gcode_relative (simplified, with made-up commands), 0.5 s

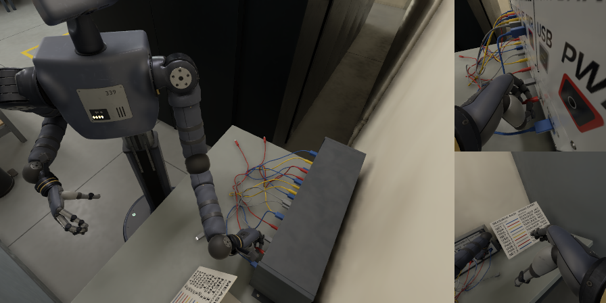R 315 -116 242, 22 86 -46, 97 -14 20, 96, tips 15 -12 123, 21 106 124, 4 106 125, -13 107 122, -28 104 102. L 491 417 50, 31 38 -87, 75 -66 -2, 0, tips 14 -36 107, 19 -55 109, 7 -45 63, -10 -43 56, -22 -42 51. Base. Camera 749 209 979, -62 16 -77, 22 98 3

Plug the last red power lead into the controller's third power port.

T2 G91 G1 X6.9 Y3.0 Z2.1
